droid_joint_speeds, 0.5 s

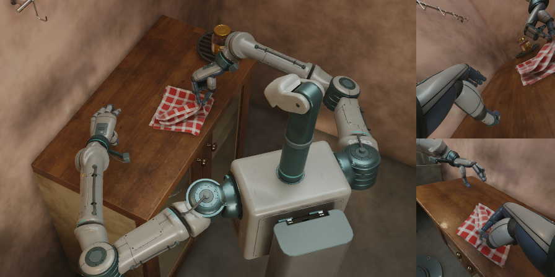R joints 80 21 107 76 -48 -82 14, 526 92 974, -39 16 -91, 39 92 0, 0, tips 16 42 122, 17 55 121, 7 33 70, -8 29 64, -17 31 56. L joints 106 114 65 121 -49 -19 -39, 501 371 968, 54 -27 -80, -77 23 -60, 79, tips 15 -1 122, 21 -95 122, 4 -95 123, -13 -95 120, -28 -95 102. Torso joints 774. Camera -656 421 2358, 59 -18 -79, -27 -96 1

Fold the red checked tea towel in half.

[-0.03, -0.02, 0.07, -0.01, -0.03, -0.06, 0.04, 1.00, 0.000, 0.000, 0.000, 0.000, 0.000, 0.000, 0.000, 0.000, 0.000, 0.000, 0.000, 0.000, 0.000, 0.000, 0.000, -0.99, -0.05, 0.88, 0.25, -1.95, 0.25, 2.18, 0.15, 0.000, 0.000, 0.000, 0.000, 0.000, 0.000, 0.000, 0.000, 0.000, 0.000, 0.000, 0.000, 0.000, 0.000, 0.000, -0.008]
